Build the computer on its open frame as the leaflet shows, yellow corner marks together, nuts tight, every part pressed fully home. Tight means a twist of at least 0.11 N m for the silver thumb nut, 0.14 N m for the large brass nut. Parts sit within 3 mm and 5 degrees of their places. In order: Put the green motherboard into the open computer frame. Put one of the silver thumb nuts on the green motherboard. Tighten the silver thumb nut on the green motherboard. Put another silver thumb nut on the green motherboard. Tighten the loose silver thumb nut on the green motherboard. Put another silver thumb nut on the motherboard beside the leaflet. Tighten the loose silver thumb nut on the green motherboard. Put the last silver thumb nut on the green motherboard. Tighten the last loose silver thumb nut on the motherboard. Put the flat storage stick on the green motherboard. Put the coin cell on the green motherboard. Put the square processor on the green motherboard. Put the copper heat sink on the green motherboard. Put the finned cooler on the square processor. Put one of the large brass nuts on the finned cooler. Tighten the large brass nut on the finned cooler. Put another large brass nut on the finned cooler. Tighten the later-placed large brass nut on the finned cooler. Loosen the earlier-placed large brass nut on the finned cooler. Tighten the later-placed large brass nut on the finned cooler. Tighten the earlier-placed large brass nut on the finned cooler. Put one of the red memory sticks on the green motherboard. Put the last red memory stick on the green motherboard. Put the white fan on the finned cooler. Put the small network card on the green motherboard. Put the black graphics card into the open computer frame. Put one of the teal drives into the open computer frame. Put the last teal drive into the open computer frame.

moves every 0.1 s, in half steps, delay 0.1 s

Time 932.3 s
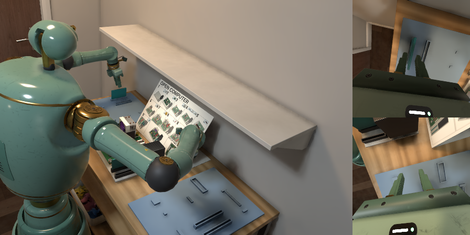C532 R524706488483595526581499558039e508640405 L440716669520597514560499420022e379656609

hold
L502498499
hold
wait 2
L501508497
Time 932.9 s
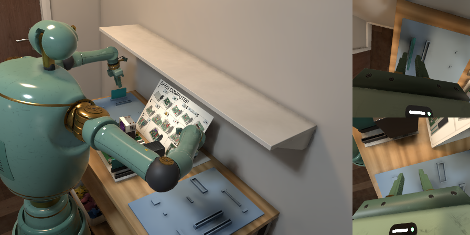C532 R524706488483595526581499558039e508640405 L440716669520597514560499420022e379656609

L500516496500498500500
L500518496
L499516498500498500500
L501516497
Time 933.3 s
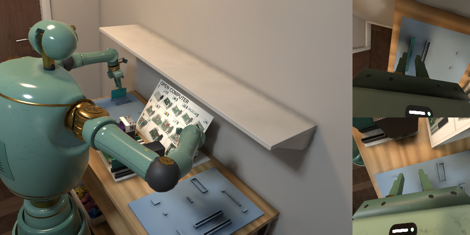C532 R524706488483595526581499558039e508640405 L440719668520597515561499421022e380658609

L499518498
L497520499
L498518501
L500510500
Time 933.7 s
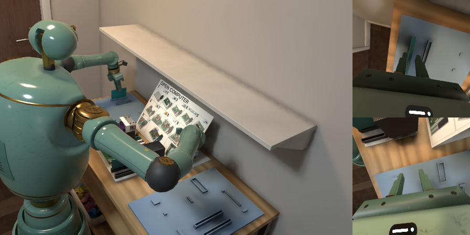C532 R524706488483595526581499558039e508640405 L440723668520597515561499421022e381659608

hold
hold
hold
hold
L499500503500500500496
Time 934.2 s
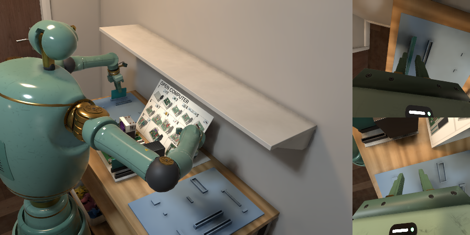C532 R524706488483595526581499558039e508640405 L440725668520597515561499421022e381660608

L500500504500500500490
hold
hold
hold
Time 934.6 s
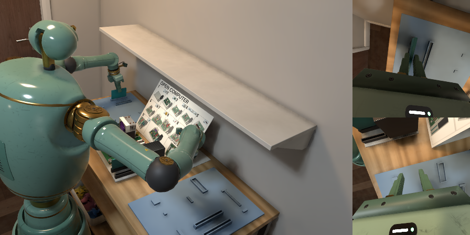C532 R524706488483595526581499558039e508640405 L440725669520597514561499421012e383660607

L498500501500500500488
hold
hold
hold
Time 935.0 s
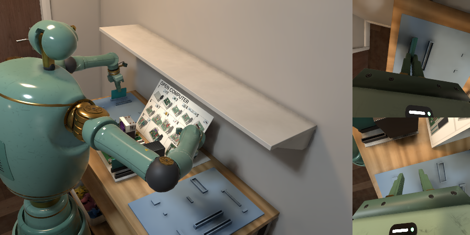C532 R524706488483595526581499558039e508640405 L440725669520597514561499421006e383659607

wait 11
L498502501
hold
hold
L500494500
L500486500
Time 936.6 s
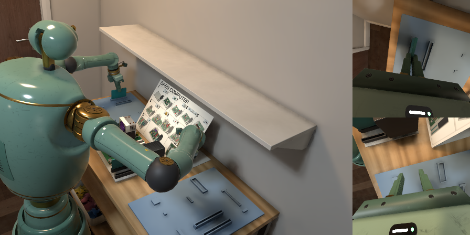C532 R524706488483595526581499558039e508640405 L440725669520597514561499421006e383659607

L502478499
L499478498
L499480498
L499482498
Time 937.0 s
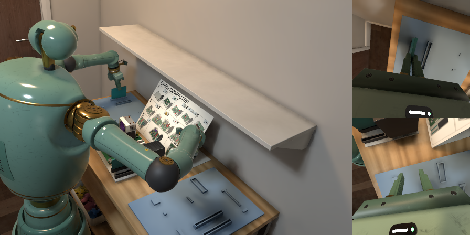C532 R524706488483595526581499558039e508640405 L440721669520597515561499421006e382658608

L500484485
L498488468
L494488447
L492486426
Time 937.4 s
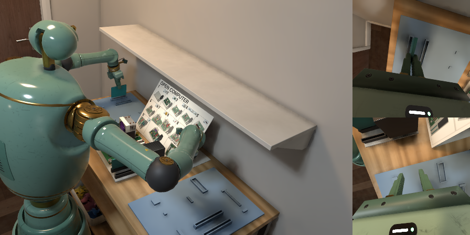C532 R524706488483595526581499558039e508640405 L440718666520597515561500421006e376659610

L490484416e432498508
L490484416
L491484418
R499500498 L489484418
